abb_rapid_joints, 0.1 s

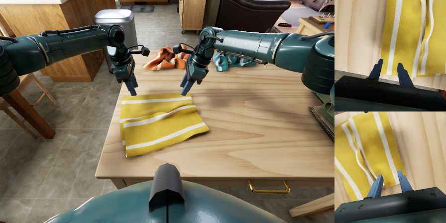R joints 91 16 -107 54 -62 66 -59, 601 -65 872, 0 34 -94, 100 0 0, 40. L joints 90 21 -101 57 105 -75 -56, 599 131 872, 0 -18 -98, -100 -1 0, 40. Torso joints 356. Base. Head 0 48. Camera 108 0 1282, 67 0 -74, 0 -100 0
T_ROB_R: MoveAbsJ [90.9,15.8,-106.7,53.7,-61.8,66.2,-59.1], vmax, fine, tool0;
T_ROB_R: g_MoveTo 40.2;
T_ROB_L: MoveAbsJ [89.6,21.1,-101.2,56.8,104.6,-74.7,-56.3], vmax, fine, tool0;
T_ROB_L: g_MoveTo 39.8;
Set_torso [355.8];
Set_base [0.0,0.0,0.0];
Set_head [0.0,48.0];

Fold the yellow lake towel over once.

T_ROB_R: MoveAbsJ [90.9,15.5,-106.7,53.1,-61.8,66.5,-59.3], vmax, fine, tool0;
T_ROB_R: g_MoveTo 40.8;
T_ROB_L: MoveAbsJ [89.6,20.9,-101.2,56.3,104.5,-74.9,-56.5], vmax, fine, tool0;
Set_base [0.2,-0.2,0.0];
Set_head [0.1,47.9];
